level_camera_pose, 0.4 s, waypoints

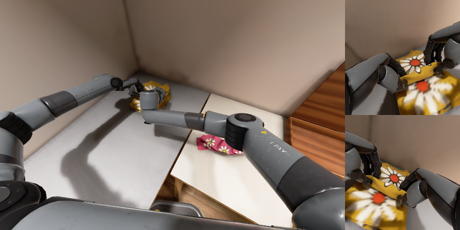R -97 524 533, -19 93 30, 45 -19 87, 11, tips 17 34 123, 25 61 124, 6 62 124, -13 57 121. L -188 519 579, 37 93 3, -43 20 -88, 7, tips 17 -37 122, 25 -59 124, 6 -61 124, -13 -56 121. Base. Camera 1371, 0 78 63, 100 0 0
R476631383481593530545481587011t500500500i500500500m500500500r500500500 L453630395537593503457520412007t500500500i500500500m500500500r500500500 B500500500

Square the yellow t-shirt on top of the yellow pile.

R476630384481593530545481587007t500503500i500499500m500499500 L453629395537593503457520412000t500496499i500503499m500501500
